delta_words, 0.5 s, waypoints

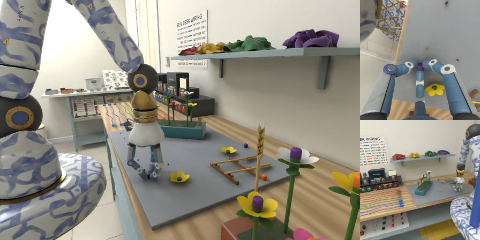R -92 294 510, -1 100 -1, 96 1 28, 14, tips 0 -15 146, 13 7 146, -14 8 146. Base. Camera 323, -1 28 96, 100 3 0

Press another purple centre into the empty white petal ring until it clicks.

R ccw 1 close 14t500509497i489494495m510494495 B500500500
